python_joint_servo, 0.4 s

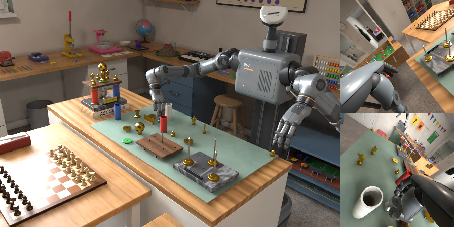R joints -16 61 18 113 96 -78 -54, 426 -414 68, 2 2 -100, 48 88 2, 32, tips 17 21 123, 26 74 125, 6 65 125, -13 40 67. L joints 4 57 18 133 56 -96 28, 482 368 243, 0 0 -100, -100 0 0, 96, tips 17 13 122, 29 -106 123, 6 -107 125, -18 -107 121. Torso joints 583. Base. Camera 1521 832 799, -63 -66 -40, -73 68 2
right.servo_j([-0.274, 1.067, 0.319, 1.968, 1.670, -1.360, -0.947])
right.gripper.move(0.032)
right.move_thumb(0.017, 0.021, 0.123)
right.move_index(0.026, 0.074, 0.125)
right.move_middle(0.006, 0.065, 0.125)
right.move_ring(-0.013, 0.040, 0.067)
left.servo_j([0.073, 0.990, 0.310, 2.330, 0.983, -1.673, 0.490])
left.gripper.move(0.096)
left.move_thumb(0.017, 0.013, 0.122)
left.move_index(0.029, -0.106, 0.123)
left.move_middle(0.006, -0.107, 0.125)
left.move_ring(-0.018, -0.107, 0.121)
torso.move(0.583)
base.move(0.000, 0.000, 0.000)

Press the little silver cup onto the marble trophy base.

right.servo_j([-0.272, 1.076, 0.335, 1.980, 1.680, -1.371, -0.929])
right.gripper.move(0.011)
right.move_thumb(0.018, 0.039, 0.119)
right.move_index(0.026, 0.065, 0.123)
right.move_middle(0.006, 0.055, 0.121)
right.move_ring(-0.013, 0.040, 0.061)
